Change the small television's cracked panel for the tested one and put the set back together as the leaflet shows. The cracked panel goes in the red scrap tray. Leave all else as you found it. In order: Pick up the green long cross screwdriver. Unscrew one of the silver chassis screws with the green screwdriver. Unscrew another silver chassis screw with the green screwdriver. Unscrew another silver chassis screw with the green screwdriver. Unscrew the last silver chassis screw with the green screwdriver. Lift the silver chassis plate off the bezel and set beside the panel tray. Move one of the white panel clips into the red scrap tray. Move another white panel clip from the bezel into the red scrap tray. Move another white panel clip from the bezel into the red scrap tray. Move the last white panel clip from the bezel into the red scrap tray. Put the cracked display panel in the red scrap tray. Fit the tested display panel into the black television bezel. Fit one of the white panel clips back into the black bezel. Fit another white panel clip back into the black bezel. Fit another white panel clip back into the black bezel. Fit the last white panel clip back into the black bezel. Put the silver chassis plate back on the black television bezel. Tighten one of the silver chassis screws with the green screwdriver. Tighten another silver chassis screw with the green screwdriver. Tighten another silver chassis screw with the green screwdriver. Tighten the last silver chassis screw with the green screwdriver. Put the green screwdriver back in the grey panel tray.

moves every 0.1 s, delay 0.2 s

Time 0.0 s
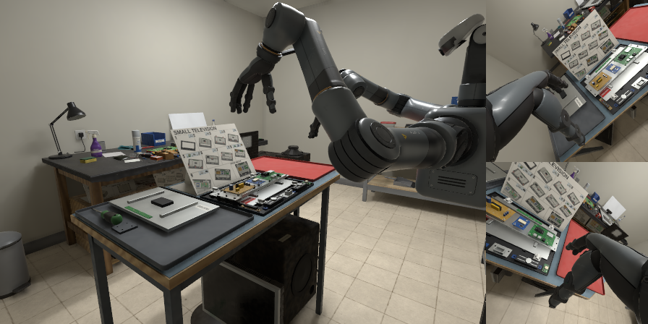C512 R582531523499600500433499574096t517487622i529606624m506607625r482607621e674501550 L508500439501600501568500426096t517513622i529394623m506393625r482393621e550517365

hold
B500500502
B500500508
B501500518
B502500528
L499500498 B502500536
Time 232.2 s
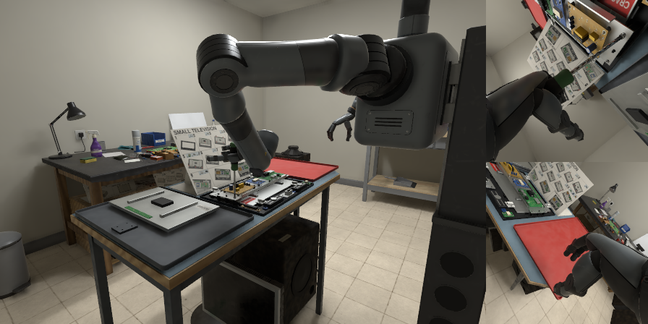C512 R625543594499600499402499522063t516507623i527586625m506586625r484586621e692471521 L472544480402519511486483402029t516506623i524460568m506461565r487460559e488479384

L501503491499481501500
L501502491499481501500
L501502491499480501500
L501502492499480501500
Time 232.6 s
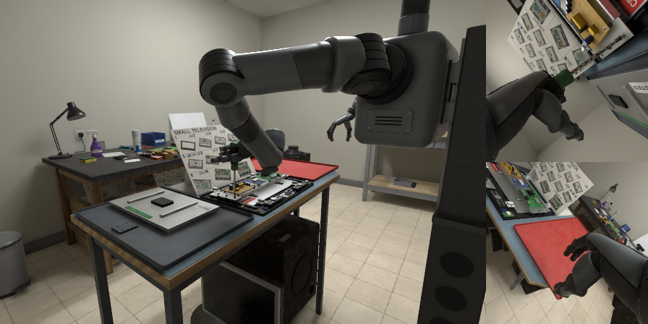C512 R625543594499600499402499522063t516507623i527586625m506586625r484586621e692470521 L472544476403519483514483402029t516506623i524460568m506461565r487460559e487484392

L503502492500480501500
L505501493500481501500
L505501494499482501500e505513521
L504501496499486501500
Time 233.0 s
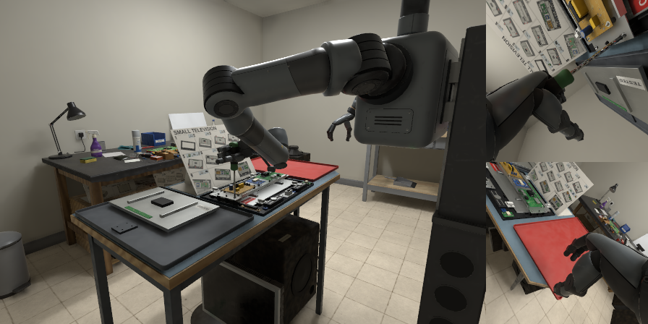C512 R625543594499600499402499522063t516507623i527586625m506586625r484586621e692470521 L474544471412519456541483411029t516506623i524460568m506461565r487460559e488491399

L505502500500491500500e502497519
L506504501500493499500e500463535
L501501497499492501500e502450540
L499501495499491501500m500498500r500503500e504471526
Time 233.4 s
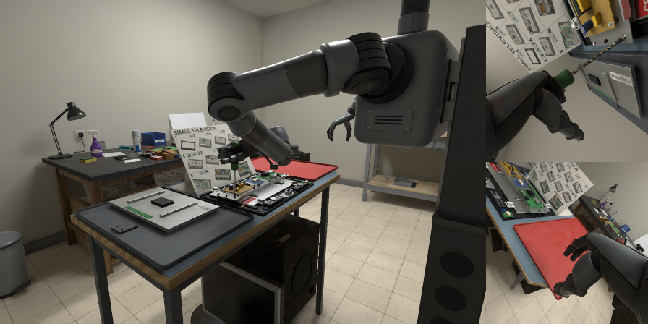C512 R625543594499600499402499522063t516507623i527586625m506586625r484586621e692470521 L476544469422519441557483420029t516506623i524460568m506461565r487460559e489493407

L502502496500488500500m500497500r500504500e507479525
Re501503499 L503502494500484500500m500496499r500505500e512475533
L505501494499481501500r500504500e515475535
L507501495499481500500m500497497r500502499e516481531
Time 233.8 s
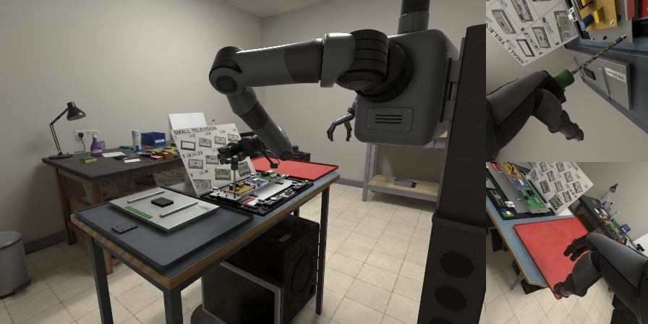C512 R625543594499600499402499522063t516507623i527586625m506586625r484586621e692469521 L477544467432518429569483429030t517506623i524460568m506460566r487463560e490477420

L508501496500481500500m500498495r500499499e516485527
L508501496500480500500e515490524
L508501496500480500500e515493522
L508501496499481500500e514495519
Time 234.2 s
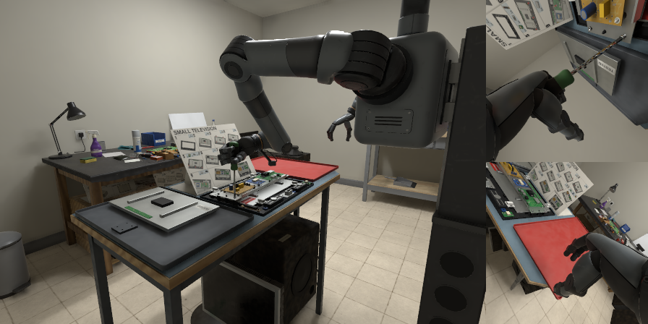C512 R625543594499600499402499522063t516507623i527586625m506586625r484586621e692470521 L481544464454518413586483451030t517506623i524460568m506459566r487465559e497468433

L508501497500481500500m500500498r500496500e513497517
L508501498500481500500m500500497r500495501e512498515
L508501499500481500500m500500496r500495502e512499515
L509501499500481499500m500500495r500495501e512500514
